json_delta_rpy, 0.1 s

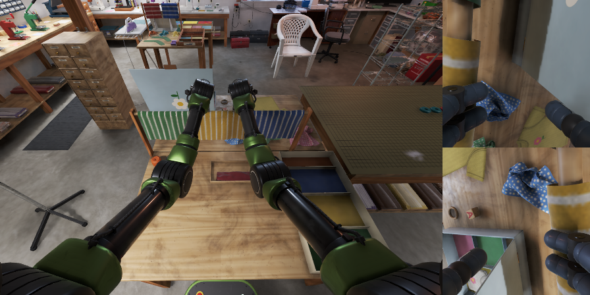R 884 -80 365, 47 -2 -88, -88 4 -47, 49, tips 0 -34 145, 12 32 146, -12 33 147. L 884 79 364, 47 3 -88, 88 5 47, 49, tips 0 34 145, 12 -32 146, -12 -33 147. Base. Head 0 48. Camera 116 0 881, 67 0 -75, 0 -100 0

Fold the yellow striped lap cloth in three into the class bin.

{"right": {"position": {"x": -1.9, "y": 0.0, "z": 1.0}, "grip": 0.43, "middle": {"middle_x": 0.0, "middle_y": 1.1, "middle_z": -0.3}}, "left": {"position": {"x": -2.3, "y": 0.0, "z": 1.4}, "grip": 0.41, "middle": {"middle_x": 0.0, "middle_y": -1.0, "middle_z": -0.5}}}
